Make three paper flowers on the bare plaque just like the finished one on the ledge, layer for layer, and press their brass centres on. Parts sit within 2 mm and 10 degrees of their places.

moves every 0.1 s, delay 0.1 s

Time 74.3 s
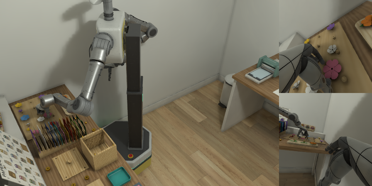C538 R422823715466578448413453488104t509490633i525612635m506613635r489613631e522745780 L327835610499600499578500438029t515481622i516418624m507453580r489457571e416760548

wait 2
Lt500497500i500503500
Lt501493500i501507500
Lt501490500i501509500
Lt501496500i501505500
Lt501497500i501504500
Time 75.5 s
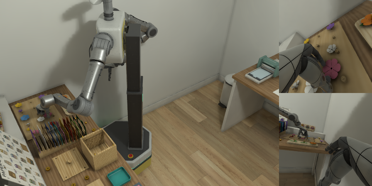C538 R422823715466578448413453488104t509490633i525612635m506613635r489613631e522745780 L327835610499600499579500438019t516474623i517425624m507453578r489457569e416760548

L503486501500502500500
L505478502500506500500
L514473505500509500500t500496499m500500498r500499499
L527470510499511501500
L540475515500511501500
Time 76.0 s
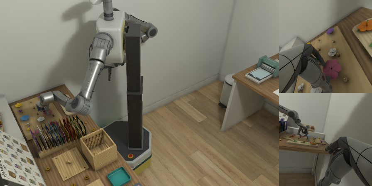C538 R422823715466578448413453488104t509490633i525612635m506613635r489613631e522745780 L329828610499600499574500433019t516474623i517426624m507453575r489456566e416754544

L548485518500512500500
L552495520500512500500
L552500521500512500500
L547504518500511500500
L540506515500511500500
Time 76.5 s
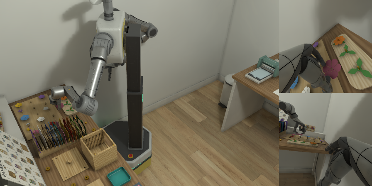C538 R422823715466578448413453488104t509490633i525612635m506613635r489613631e522745780 L352821619496600498559501419019t516474623i517426624m507453573r489456566e426749538

L529509511500509499500
L515512505500505499500
L505511502
hold
L500501500
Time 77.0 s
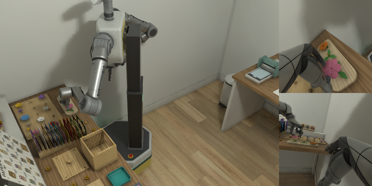C538 R422823715466578448413453488104t509490633i525612635m506613635r489613631e522745780 L365826623496600498549500413019t516474623i517426624m507453573r489456566e430750538

hold
hold
hold
L502501501500502499500
L504502502500503498500
L504505502
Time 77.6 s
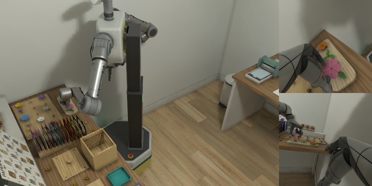C538 R422823715466578448413453488104t509490633i525612635m506613635r489613631e522745780 L365826623497600498547500412019t516474623i517426624m507453573r489456566e430750538

L502507502
L501510501
L500510501
L501510501
L500506501
